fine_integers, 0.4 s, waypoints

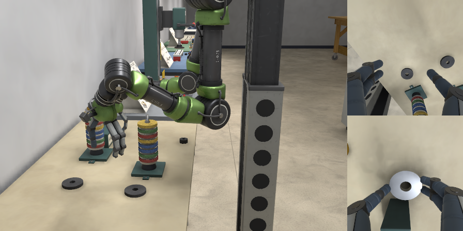R 536 -352 32, 0 0 -100, -99 -13 0, 59, tips 0 -38 145, 12 38 146, -12 39 146. L 381 356 222, 0 -1 -100, 84 -55 0, 90, tips 0 54 145, 12 -53 146, -12 -53 147. Base. Camera 82 1358 631, 9 -95 -29, -100 -9 -1
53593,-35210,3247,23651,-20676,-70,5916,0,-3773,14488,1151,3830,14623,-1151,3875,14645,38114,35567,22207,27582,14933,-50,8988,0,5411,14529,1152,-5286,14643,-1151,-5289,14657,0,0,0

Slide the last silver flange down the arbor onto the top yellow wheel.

48986,-32710,17084,25129,-18823,-98,4417,0,-2004,14121,1151,2254,14355,-1151,2197,14381,38105,35562,22207,27586,14927,-49,8933,0,5385,14532,1151,-5251,14646,-1151,-5254,14660,-21,2,2
